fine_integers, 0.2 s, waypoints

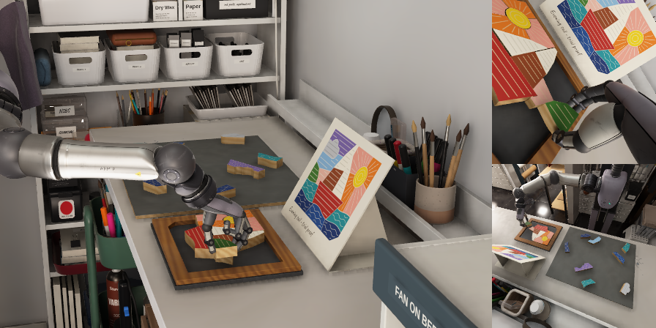R 463 -551 60, 0 0 -100, 99 15 0, 34, tips 12 16 104, 20 61 105, 5 63 105, -9 36 47. Base. Camera 120 -1856 675, 27 91 -32, 96 -28 0
46317,-55094,5999,20536,23774,-10,3361,1243,1577,10439,2007,6104,10537,532,6293,10548,-853,3569,4745,0,0,0

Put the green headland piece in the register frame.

46565,-54958,4399,20513,23787,-18,1931,1380,2779,10239,1943,5563,10441,494,5694,10344,-853,3669,4645,1,-63,0
